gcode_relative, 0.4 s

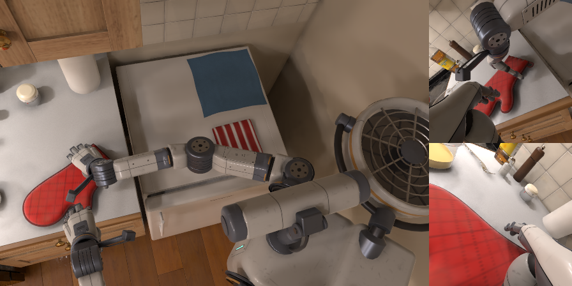R 609 51 87, -2 1 -100, 97 -26 -2, 96, tips 7 -26 116, 25 125 114, 5 128 117, -16 126 112, -34 111 98. L 472 191 181, 0 0 -100, -82 57 0, 96, tips 15 12 123, 21 -106 124, 4 -106 125, -13 -107 122, -28 -104 102. Camera 228 232 1252, 7 -38 -92, -86 -48 14

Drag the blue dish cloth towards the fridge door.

T1 G91 G1 X0.0 Y0.0 Z6.6
T1 M100 (thumb) 8.2 17.5 8.6
T1 M100 (index) -3.2 -16.9 9.5
T1 M100 (middle) -1.0 -23.3 8.9
T1 M100 (ring) 3.5 -19.5 10.2
T1 M100 (little) 6.9 -10.6 8.0
